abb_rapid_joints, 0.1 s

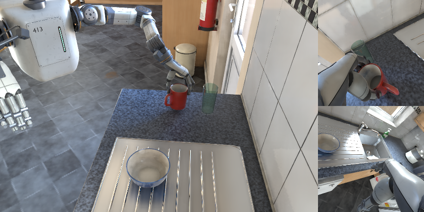R joints 76 56 -45 114 66 -99 44, 461 -219 290, 0 0 -100, 100 0 0, 96, tips 15 -12 123, 21 106 124, 4 106 125, -13 107 122, -28 104 102. L joints 19 79 -30 113 42 -64 88, 452 371 101, 18 -18 -97, -71 -71 0, 68, tips 15 -6 125, 21 -89 125, 4 -90 125, -12 -85 122, -27 -84 111. Torso joints 677. Camera 1098 -262 706, -62 50 -60, 63 77 0
T_ROB_R: MoveAbsJ [75.8,56.3,-44.6,113.7,66.1,-99.5,44.5], vmax, fine, tool0;
T_ROB_R: g_MoveTo 96.0;
T_ROB_R: Set_thumb [14.9,-12.0,123.1];
T_ROB_R: Set_index [21.1,105.7,124.2];
T_ROB_R: Set_middle [3.9,106.3,125.3];
T_ROB_R: Set_ring [-12.5,106.7,121.6];
T_ROB_R: Set_little [-28.2,104.4,102.2];
T_ROB_L: MoveAbsJ [19.5,79.4,-30.0,113.3,41.7,-63.9,88.1], vmax, fine, tool0;
T_ROB_L: g_MoveTo 68.4;
T_ROB_L: Set_thumb [15.2,-6.5,124.6];
T_ROB_L: Set_index [20.9,-89.4,125.3];
T_ROB_L: Set_middle [3.8,-90.4,125.2];
T_ROB_L: Set_ring [-12.4,-84.9,121.7];
T_ROB_L: Set_little [-26.9,-84.4,110.5];
Set_torso [677.3];

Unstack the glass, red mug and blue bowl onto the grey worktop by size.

T_ROB_R: MoveAbsJ [75.7,56.4,-44.6,113.8,66.1,-99.5,44.5], vmax, fine, tool0;
T_ROB_L: MoveAbsJ [18.5,78.7,-30.5,112.8,40.1,-63.1,88.9], vmax, fine, tool0;
T_ROB_L: g_MoveTo 53.9;
T_ROB_L: Set_thumb [17.0,-39.5,119.6];
T_ROB_L: Set_index [20.5,-72.3,124.6];
T_ROB_L: Set_middle [3.7,-79.7,124.3];
T_ROB_L: Set_ring [-12.3,-81.1,121.5];
T_ROB_L: Set_little [-27.6,-87.2,109.0];
